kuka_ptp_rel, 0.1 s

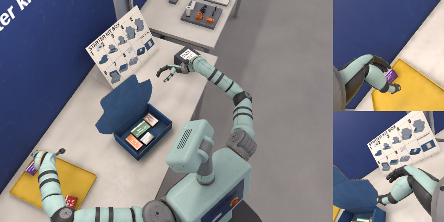R joints 54 63 -17 85 125 -62 67, 643 -238 980, -3 96 -29, 97 -5 -25, 50, tips 13 8 105, 18 71 105, 4 71 105. L joints 113 84 -111 81 95 -49 62, 659 453 905, 4 1 -100, -95 -31 -5, 49, tips 13 -9 105, 18 -70 105, 3 -70 105. Torso joints 143. Base. Camera -58 319 2137, 39 -33 -86, -64 -77 0

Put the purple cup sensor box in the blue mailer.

R: GRIP(50.1)
L: PTP_REL {A1 -2.76, A2 -2.26, A3 1.24, A4 -6.23, A5 3.84, A6 1.31, A7 -5.98}
L: GRIP(49.0)
